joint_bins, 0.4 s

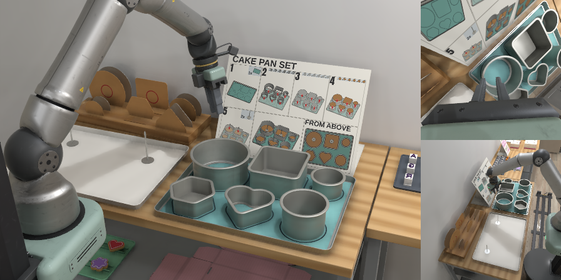R joints 21 38 10 88 -24 58 39, 578 -195 1016, -9 -24 -97, -60 -76 24, 22. Torso joints 587. Base. Camera -776 -733 1736, 81 33 -49, 36 -93 -3

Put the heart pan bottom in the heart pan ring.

111 137 124 108 150 139 179 58 128 128 128 128
